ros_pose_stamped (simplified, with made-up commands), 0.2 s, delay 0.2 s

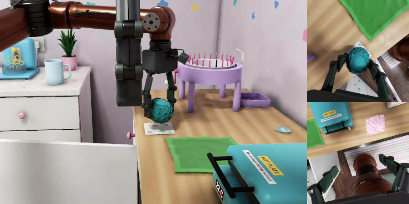R 510 26 1041, 0 0 -100, 0 -100 0, 138. L 613 559 828, 0 0 -100, -84 -54 0, 76. Camera 504 -363 1145, 9 95 -30, 100 -9 1
right_pose: {position: {x: 0.5099, y: 0.0261, z: 1.0413}, orientation: {x: 1.000, y: 0.000, z: 0.000, w: 0.000}}
right_gripper: {position: 0.1380}
left_pose: {position: {x: 0.6129, y: 0.5592, z: 0.8283}, orientation: {x: -0.878, y: 0.478, z: 0.000, w: 0.000}}
left_gripper: {position: 0.0762}

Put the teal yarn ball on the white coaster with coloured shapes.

right_pose: {position: {x: 0.5098, y: 0.0261, z: 1.0412}, orientation: {x: 1.000, y: 0.000, z: 0.000, w: 0.000}}
left_pose: {position: {x: 0.6125, y: 0.5598, z: 0.8039}, orientation: {x: -0.878, y: 0.479, z: 0.000, w: 0.001}}
left_gripper: {position: 0.0757}
